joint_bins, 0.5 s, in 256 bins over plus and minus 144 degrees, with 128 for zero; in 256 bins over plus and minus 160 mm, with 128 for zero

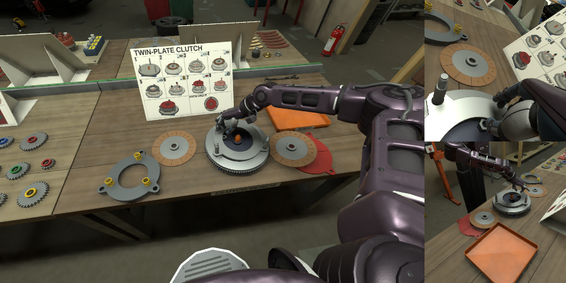R joints 89 53 -109 91 107 -38 -15, 521 -174 951, -15 8 -99, 71 71 -5, 27, tips 14 41 102, 20 84 106, 10 78 103, -5 64 100, -33 103 71. Torso joints 718. Base. Head -13 52. Camera 124 -20 1433, 60 -14 -79, -23 -97 0

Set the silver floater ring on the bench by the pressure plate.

134 131 120 138 100 133 168 86 128 128 128 128 128 128 128 128 128 128 128 128 128 128 128 125 128 128 128 128 128
